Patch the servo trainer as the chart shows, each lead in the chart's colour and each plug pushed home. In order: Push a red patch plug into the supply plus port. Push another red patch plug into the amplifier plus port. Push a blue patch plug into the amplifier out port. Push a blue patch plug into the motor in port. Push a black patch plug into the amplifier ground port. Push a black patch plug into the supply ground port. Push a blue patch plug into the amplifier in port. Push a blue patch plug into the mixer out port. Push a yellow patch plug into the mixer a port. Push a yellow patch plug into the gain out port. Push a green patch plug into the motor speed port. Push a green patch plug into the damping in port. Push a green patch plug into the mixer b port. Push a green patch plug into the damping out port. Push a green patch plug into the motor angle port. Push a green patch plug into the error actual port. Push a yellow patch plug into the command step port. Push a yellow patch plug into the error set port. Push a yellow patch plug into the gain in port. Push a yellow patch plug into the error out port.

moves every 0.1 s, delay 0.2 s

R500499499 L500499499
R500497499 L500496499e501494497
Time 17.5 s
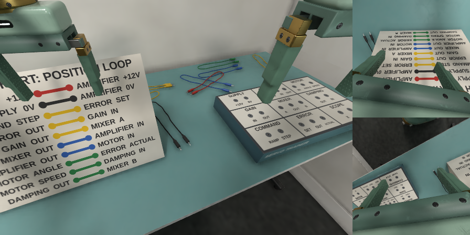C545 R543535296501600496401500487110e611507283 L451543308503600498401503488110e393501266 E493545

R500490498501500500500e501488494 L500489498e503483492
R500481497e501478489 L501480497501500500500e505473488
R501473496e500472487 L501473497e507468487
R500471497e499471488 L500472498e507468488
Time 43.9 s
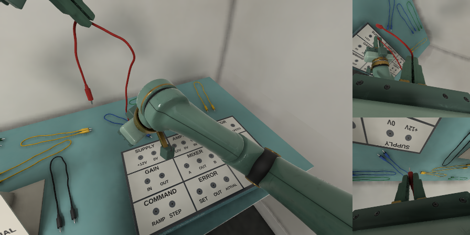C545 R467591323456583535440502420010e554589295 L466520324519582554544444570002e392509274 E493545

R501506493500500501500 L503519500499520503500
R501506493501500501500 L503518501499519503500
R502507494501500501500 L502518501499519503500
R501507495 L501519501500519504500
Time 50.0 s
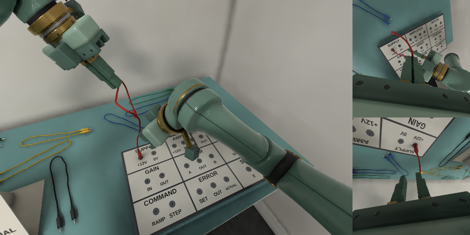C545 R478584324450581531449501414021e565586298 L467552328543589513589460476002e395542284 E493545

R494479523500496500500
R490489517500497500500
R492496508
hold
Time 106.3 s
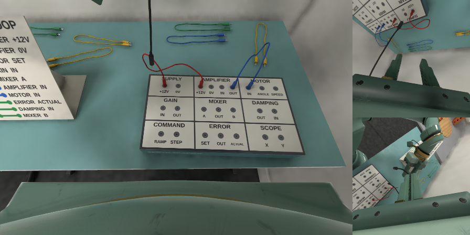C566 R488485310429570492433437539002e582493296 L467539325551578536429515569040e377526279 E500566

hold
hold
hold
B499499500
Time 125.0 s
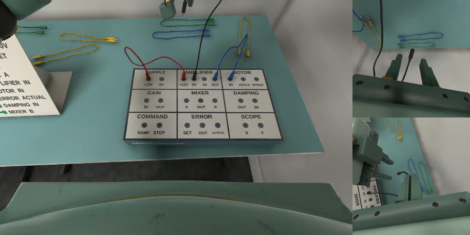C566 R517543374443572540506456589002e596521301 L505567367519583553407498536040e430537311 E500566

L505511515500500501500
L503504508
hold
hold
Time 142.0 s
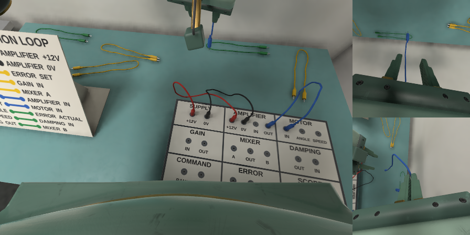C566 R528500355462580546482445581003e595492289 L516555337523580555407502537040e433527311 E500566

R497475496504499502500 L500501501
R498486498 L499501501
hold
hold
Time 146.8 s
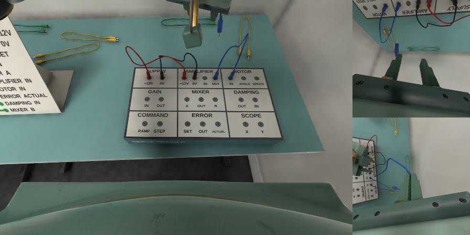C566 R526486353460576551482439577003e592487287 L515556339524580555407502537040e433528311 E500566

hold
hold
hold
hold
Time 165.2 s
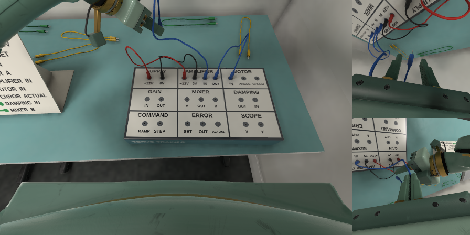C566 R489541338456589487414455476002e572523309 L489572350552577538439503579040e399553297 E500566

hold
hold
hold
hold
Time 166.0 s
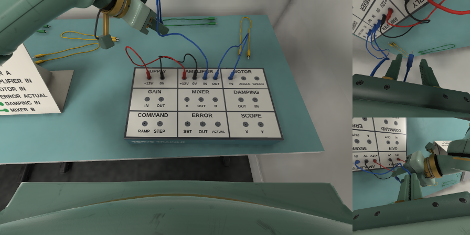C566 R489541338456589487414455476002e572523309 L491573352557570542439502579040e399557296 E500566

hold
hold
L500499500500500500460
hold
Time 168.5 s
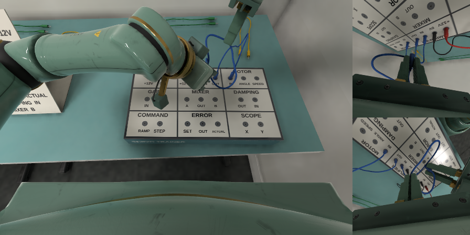C566 R531571327489599490457486410002e600545299 L521583318553574540438502578011e424563304 E500566

R500535508506487499500e493536492 L498529500500500500500
R501526505505490500500 L499523500
R501518504504492500500 L500516499
R500510502 L500509499
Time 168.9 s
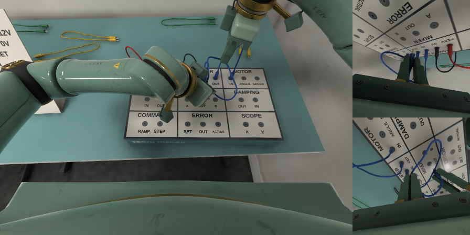C566 R532588330492600497478495403002e597560296 L522596317553575540438502578011e423571300 E500566

hold
hold
hold
hold
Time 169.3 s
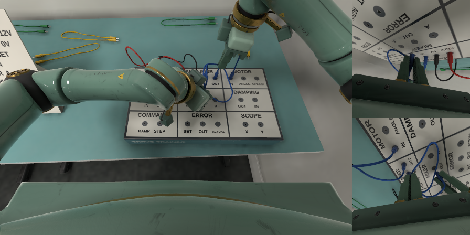C566 R532592331492600499483498401002e597563296 L522600317553575540438502579011e422573299 E500566

L499503499
L498507498
L498509498
L499509499
L499509499
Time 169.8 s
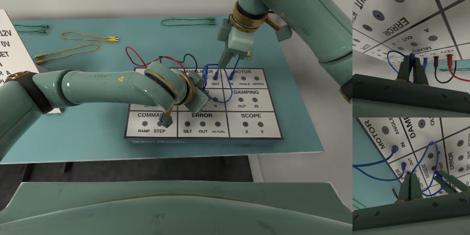C566 R532592331492600499483498402002e597563296 L521602317553575540438502579011e422574298 E500566

L499510499
L500510499
L499511499
L499509499
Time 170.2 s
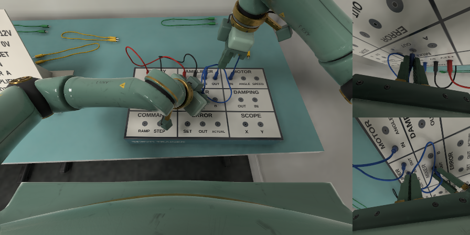C566 R532592331492600499483498402002e597563296 L521606317553574540438502579011e421577296 E500566

L500510499
hold
hold
hold
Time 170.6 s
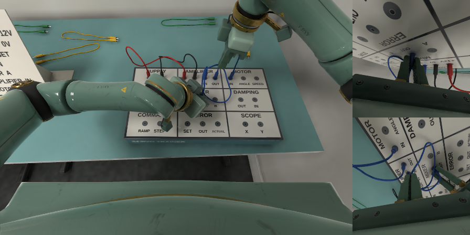C566 R532592331492600499483498402002e597563296 L522607317554574541438502579011e421578295 E500566

R500499500500500500519 L499504499499500501514
L499503500499500501510
L500501500499500501500
hold
hold
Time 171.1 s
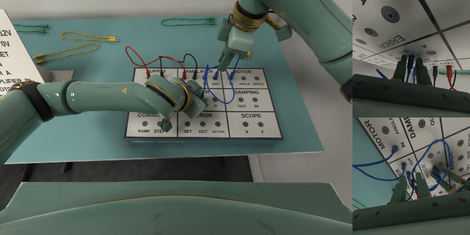C566 R532592331492600499483498402021e597563296 L521608317553575540438502578021e421578295 E500566

L500499500
R500500500
hold
hold
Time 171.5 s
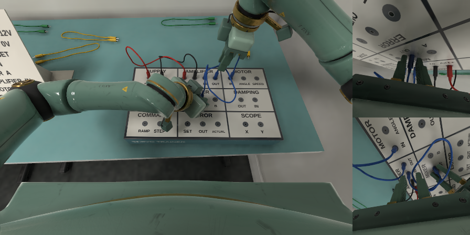C566 R532592331492600499483498402021e597563296 L521608317553575540438502579021e421578296 E500566

hold
hold
R502486500 L497496497
R505471501 L493491494
R506457501501502500500 L489486491
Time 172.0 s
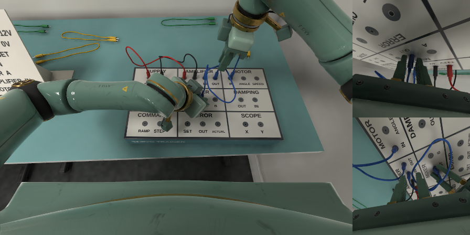C566 R533590331492600499483498402022e597561296 L521608316553575540438502579021e421577295 E500566

R506453502501506501500 L489483489
R509459510501512502500 L489480489
R511471518500516503500 L491479490
R514483528501518503500 L492478493500501500500
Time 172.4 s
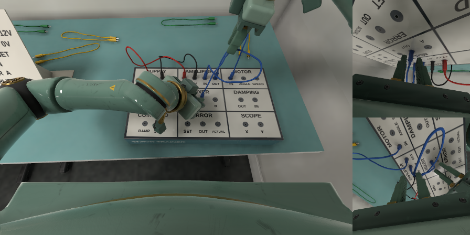C566 R536571334491600502471499404021e601546299 L516600312553575540438502579021e417575296 E500566

R516491535502519503500 L493476495
R519498539502519503500 L494475495500502501500
R521501540502519503500 L495476495
R523503542503518502500 L496477496499502501500
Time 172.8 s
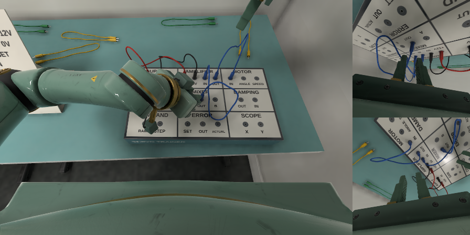C566 R542568348487599505449498414021e601543299 L513591310553575539439502580021e416569299 E500566

R523503542504519502500 L498477496499502500500
R524505540504519502500 L499477498500502500500
R524507537504519502500 L499476499500502500500
R523509532504519501500 L499476498500502501500
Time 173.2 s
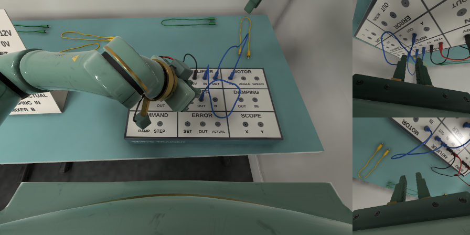C566 R552569365486598512428499431021e598544301 L512582309554575537442502581021e416562302 E500566

R523511528504519501500e493510502 L498476498500503501500
R523513523504519501500e495512501 L498477498499503500500
R523516520504519501500 L497478500499503500500
R524518516504519500500 L496478500499504501500
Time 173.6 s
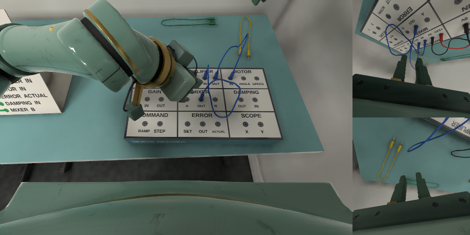C566 R561573378488597520412499452021e595546302 L511572308555576535445502583021e415553305 E500566

R524520512504519500500 L494479501500505501500
R524523507504518500500 L490482502500506501500
R524524503504518500500 L487485503499507501500
R524525501504519500500 L487486504499508501500
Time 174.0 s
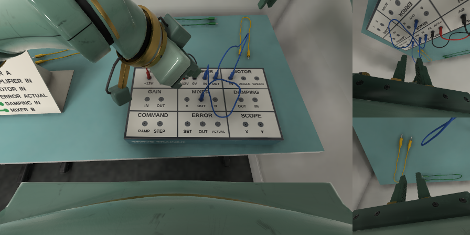C566 R572582384494596527402500478021e597551300 L509563309556577530450502587021e412547305 E500566

R524526500504519500500 L488487505499509501500
R524527500504519499500 L488488505499509502500
R524528500504518499500 L487488505499508502500
R521527500504517499500 L488488504499507502500
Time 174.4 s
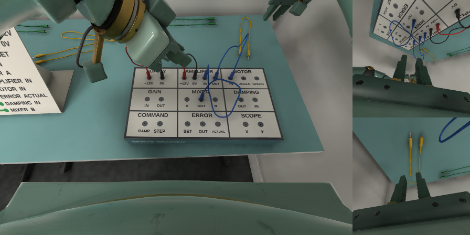C566 R582593385503595532400501505021e601557295 L503558311558579522462502592021e405544303 E500566

R518526500503515499500 L489490504500506501500
R511524500502511499500 L491493503500505501500
R504520500501508499500 L493495502500504501500
R501512500
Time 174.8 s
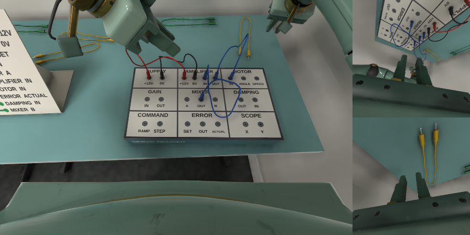C566 R590604386511593535404501527021e602562293 L499554313558580516470502595021e401543301 E500566

L499499500
R500499499501500500500
hold
hold
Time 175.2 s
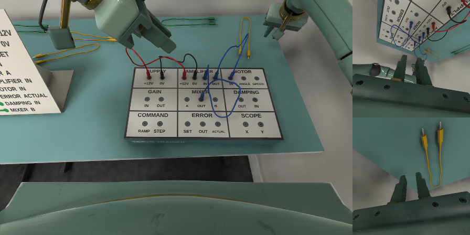C566 R591607386513593535405502530021e602563293 L498553313558580515472502596021e401542300 E500566

hold
B501499500
B504499502
B507498504
B510498505
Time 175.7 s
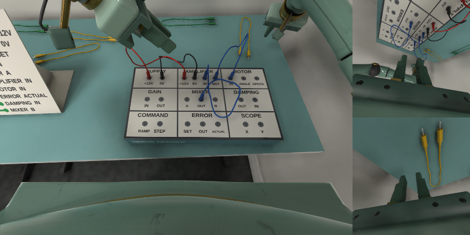C566 R591607386513593535405502530021e602563293 L498553313558580515472502596021e401542301 E500566

B513497506
B516497507
R500500500 B518496508
B520496509
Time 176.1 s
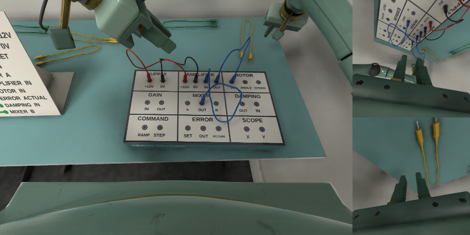C566 R591607386513593535405502530021e602563294 L498553313558580515472502596021e401542301 E500566

B521495510
B522495511
B522495511
B522495510
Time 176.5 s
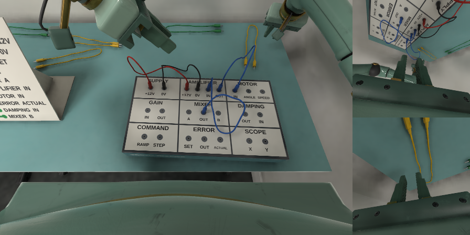C566 R591607386513593535405502530021e602563294 L498553313558580515472502596021e401542301 E500566

B522495510
B521496510
B519496509
B517496508
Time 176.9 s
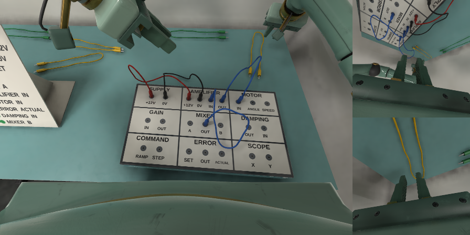C566 R591607386513593535405502530021e602563294 L498553313558580515472502596021e401542301 E500566

B515496507
B513497506
B510498505
B506499503
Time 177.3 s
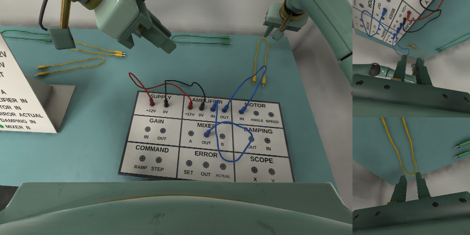C566 R591607386513593535405502530021e602563293 L498553313558580515472502596021e401542301 E500566

B503499502
hold
hold
hold
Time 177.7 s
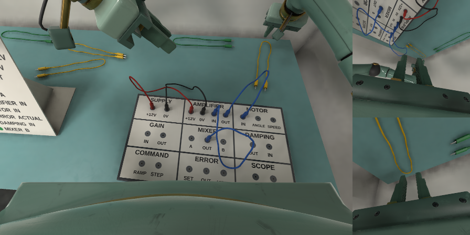C566 R591607386513593535405502530021e602563293 L498553313558580515472502596021e401542301 E500566

R500501499
R500509499
R500519498
R500529498500501500500
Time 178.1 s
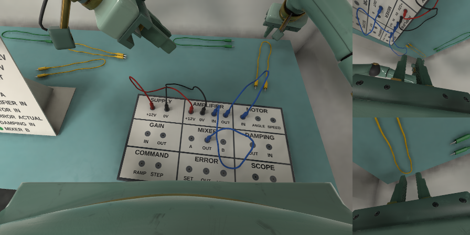C566 R591610386513593535405502530021e602564292 L498553313558580515472502596021e401542300 E500566

R500534497
R499531497
R498523497501500501500
R499515498
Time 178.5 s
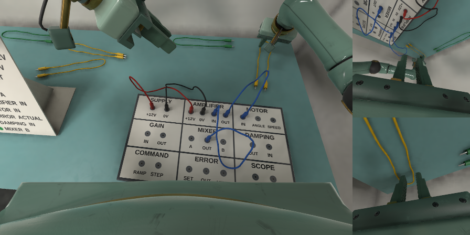C566 R591621385513593535405502531021e600568291 L498553313558580515472502596021e401542300 E500566

R500510499
hold
R500502500
hold
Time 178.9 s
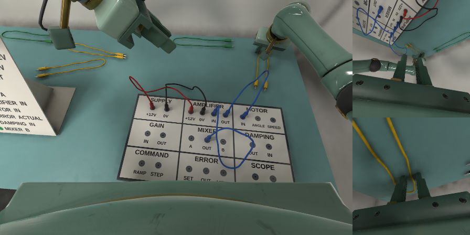C566 R590626385512593536405501531022e599570291 L498553313558580515472502596021e401542301 E500566

hold
R500502500500500500478
hold
hold
hold
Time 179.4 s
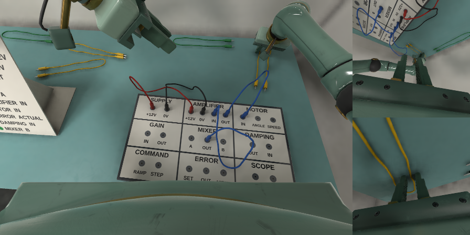C566 R590626385513593536405501531002e599570291 L498553313558580515472502596021e401542301 E500566

hold
hold
R499488499499499500500 L499500501500500500519
R498473499499498499500 L498500501
R499455498499496499500 L497500501
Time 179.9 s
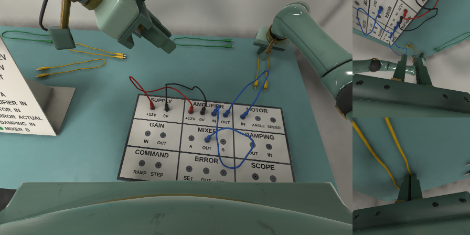C566 R590626385513593535405501531002e600570290 L498553313558580515472502596021e401542301 E500566

R499446496498495498500 L496501500
R498440495497493498500 L496502501500499500500
R496440494497490497500e508473507 L496502501
R495440494496488496500 L496502501
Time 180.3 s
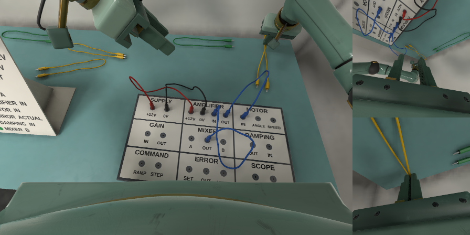C566 R589607384512593534403504525002e603563291 L497554314558580515472502596040e399543300 E500566

R494442494496486495500 L496502501
R491444493496484494500 L496502502500499500500
R490446492496483493500 L496502502
R489447492496482492500 L496501502
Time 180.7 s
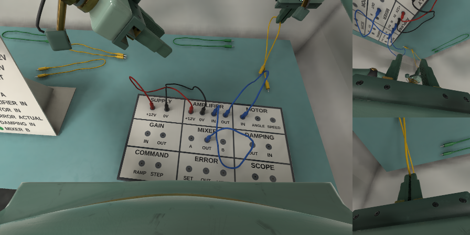C566 R587584381512594532401510507002e605552295 L495555315558580516471502596040e398544298 E500566

R490449492497482492500 L496501502
R491452492498481492500 L496501502
R492456492498481492500 L496502502500499500500
R491458492499482492500 L496502501
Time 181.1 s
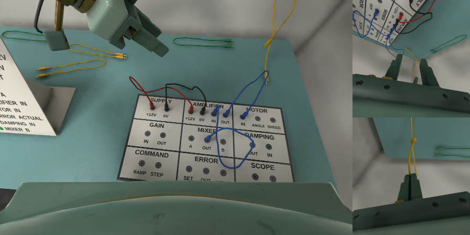C566 R582563377514594531404521481002e604542298 L493556316558580516470502596040e397545297 E500566

R490458493499482492500 L496502501
R489456494500482492500 L496501501
R490455495501482492500e494469503 L496500501
R492455496502483492500e496469499 L496500501
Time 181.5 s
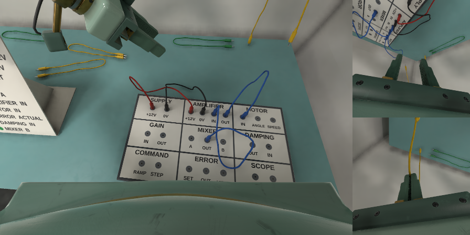C566 R578546374516593533416531456002e601531299 L492557317558580516470502595040e395546296 E500566

R494456496502486494500e496469497 L497500501500499500500
R494463496501489496500e495474497 L498500501
R495473496501492497500 L498501500
R497485498
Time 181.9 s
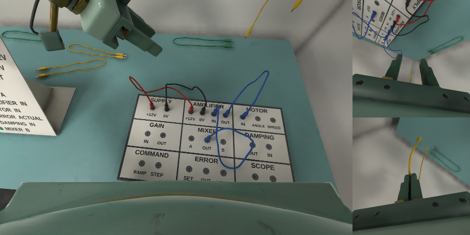C566 R575527372517590540433540438002e599519299 L490557318558580517469502595040e394546296 E500566

hold
hold
hold
R500499499 B499500500
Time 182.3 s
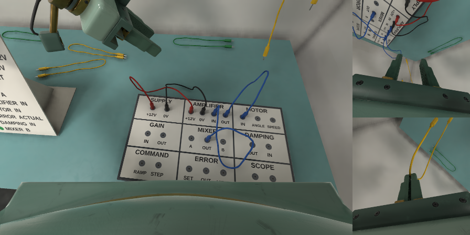C566 R574523371517590541435541436002e599517299 L490557318558580517469502595040e394546295 E500566

B491502496
B478506490
R500497496 B463509484
B452512478
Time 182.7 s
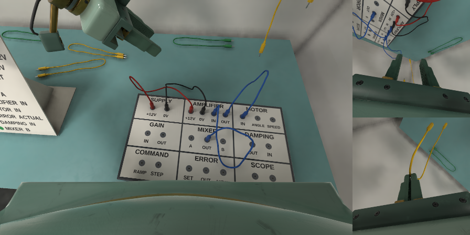C566 R574524371517590540435541436002e598516297 L490558317557580516469503595040e394546294 E500566

B448514476
B450513478
B458511482
B470507487
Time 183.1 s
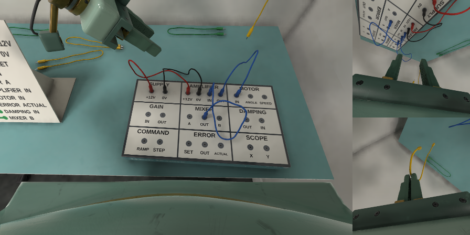C566 R574523371517590541435541436002e599517296 L490557318557580517469502595040e394546294 E500566

B486503494
hold
hold
hold
